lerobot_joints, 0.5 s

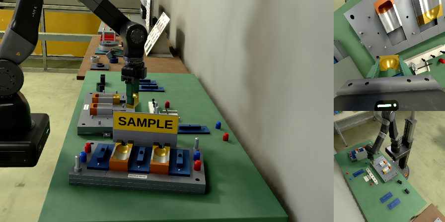R joints -17 29 101 0 50 -141, 473 55 976, 1 -1 -100, 37 93 0, 50. Torso joints 487. Base. Camera 423 -1146 1412, 13 92 -37, 99 -12 6
{"j1.pos": -16.8, "j2.pos": 28.9, "j3.pos": 100.9, "j4.pos": -0.5, "j5.pos": 49.9, "j6.pos": -141.1, "grip.pos": 45, "t1.pos": 487.3, "forward.pos": 0.0, "left.pos": 0.0, "turn_left.pos": 0.0}

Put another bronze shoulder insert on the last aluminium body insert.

{"j1.pos": -27.1, "j2.pos": 26.5, "j3.pos": 108.5, "j4.pos": 0.0, "j5.pos": 45.0, "j6.pos": -152.8, "grip.pos": 36, "t1.pos": 487.4, "forward.pos": -0.1, "left.pos": 0.0, "turn_left.pos": 0.0}
